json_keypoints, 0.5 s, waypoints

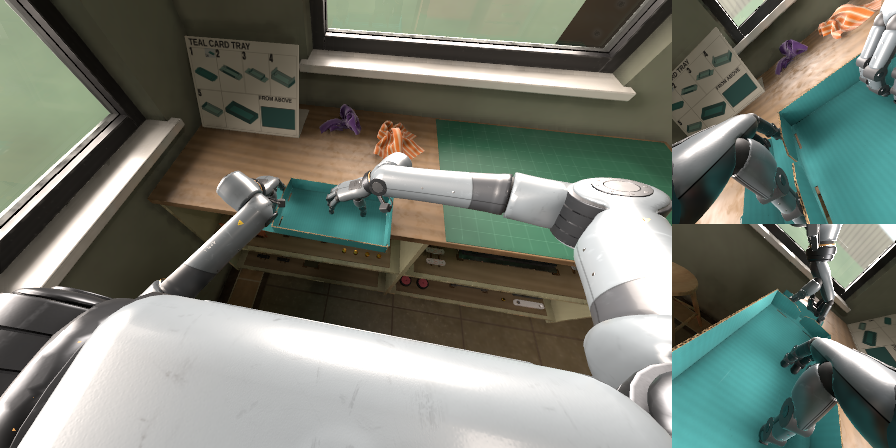R 512 45 818, 1 1 -100, 3 100 1, 83, tips 17 -4 123, 28 95 125, 6 96 124, -17 97 121. L 496 273 832, 2 0 -100, -100 -8 -2, 70, tips 17 13 122, 29 -104 124, 6 -44 75, -13 -41 67. Base. Head 10 60. Camera 114 11 1422, 49 9 -87, 17 -98 0
{"right": {"points": [511.4, 43.5, 937.6, 510.6, -6.6, 817.0, 514.1, 96.4, 818.2], "thumb": [16.7, -3.9, 123.3], "index": [28.0, 95.4, 125.0], "middle": [5.6, 96.0, 123.8], "ring": [-17.1, 96.7, 121.0]}, "left": {"points": [493.1, 272.4, 952.0, 450.9, 269.1, 831.0, 540.5, 276.3, 833.0], "thumb": [16.8, 12.7, 121.6], "index": [28.8, -103.7, 124.3], "middle": [5.6, -43.7, 75.0], "ring": [-13.1, -40.5, 67.1]}, "base": [0.0, 0.0, 0.000], "head": [0.175, 1.048]}

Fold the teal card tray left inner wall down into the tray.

{"right": {"points": [512.1, 42.3, 929.1, 510.4, -7.8, 808.9, 513.9, 93.4, 809.4], "thumb": [16.7, -2.3, 123.5], "index": [27.9, 95.5, 125.0], "middle": [5.6, 96.2, 124.7], "ring": [-17.0, 96.9, 121.0]}, "left": {"points": [497.0, 229.6, 951.1, 455.1, 226.6, 830.2, 543.9, 233.3, 832.0], "thumb": [17.0, 11.9, 122.2], "index": [28.7, -105.3, 124.1], "middle": [5.6, -43.7, 75.7], "ring": [-13.0, -40.5, 67.1]}, "base": [0.0, 0.0, -0.001], "head": [0.172, 1.046]}
